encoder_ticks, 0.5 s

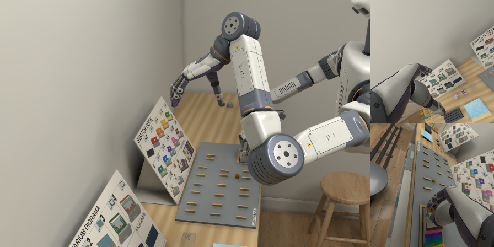R joints 5 71 -38 89 110 -43 -77, 401 -402 48, 0 -1 -100, 45 89 -1, 9, tips 15 35 124, 24 58 125, 6 59 125, -10 41 57, -21 40 52. L joints 81 45 -36 111 65 -115 46, 518 247 549, 0 0 -100, -100 0 0, 96, tips 15 12 123, 21 -106 124, 4 -106 125, -13 -107 122, -28 -104 102. Torso joints 832. Base. Camera 329 1364 1015, 18 -89 -42, -98 -19 -2
2110,2852,1621,3066,3298,1558,1169,9,15,35,124,24,58,125,6,59,125,-10,41,57,-21,40,52,2969,2565,1637,3315,2792,739,2566,96,15,12,123,21,-106,124,4,-106,125,-13,-107,122,-28,-104,102,832,0,0,2048

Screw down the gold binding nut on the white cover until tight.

2094,2935,1512,3192,2976,1866,1804,0,16,41,122,23,55,124,6,55,123,-11,44,55,-21,42,51,2970,2564,1636,3315,2792,738,2566,96,15,12,123,21,-106,124,4,-106,125,-13,-107,122,-28,-104,102,832,0,0,2048
